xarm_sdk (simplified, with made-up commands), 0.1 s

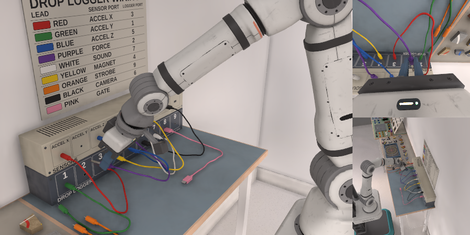R 528 277 928, 52 10 -85, -19 98 0, 13. Camera -14 752 1340, 54 -75 -39, -81 -58 0
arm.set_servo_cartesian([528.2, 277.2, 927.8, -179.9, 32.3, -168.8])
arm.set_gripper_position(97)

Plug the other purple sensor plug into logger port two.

arm.set_servo_cartesian([548.5, 275.6, 891.5, -179.9, 32.3, -177.8])
arm.set_gripper_position(2)
